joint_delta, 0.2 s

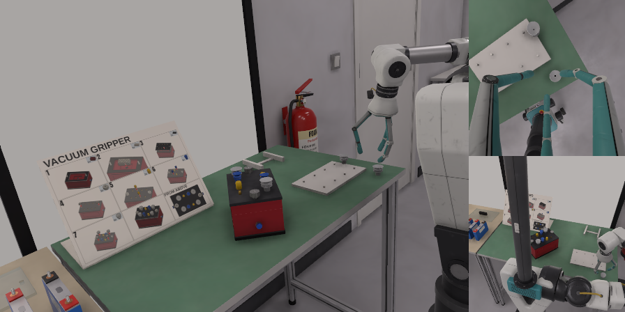R joints 134 83 -122 134 -96 87 21, 385 -320 87, 24 -8 -97, -85 -49 -17, 65, tips 0 -39 199, 34 19 199, -34 20 200. Torso joints 305. Base. Camera -188 721 517, 74 -59 -33, -66 -74 -13

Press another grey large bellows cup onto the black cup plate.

R486540493493472505462501t500499500i500500500m500500500 B500500500
